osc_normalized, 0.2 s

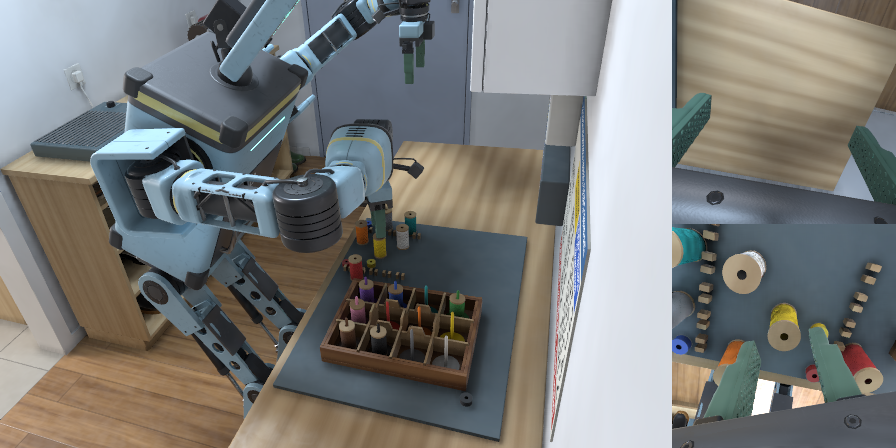R 398 -15 88, 1 0 -100, 45 -89 0, 40. L 401 344 308, 0 0 -100, 0 100 0, 110. Base. Camera 700 -957 751, -33 77 -55, 94 33 -9

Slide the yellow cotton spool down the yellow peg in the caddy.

[-0.001, 0.001, -0.048, 0.000, 0.000, 0.000, 0.27, 0.000, 0.000, 0.000, 0.000, 0.000, 0.000, -1.00, 0.000, 0.000, 0.000]
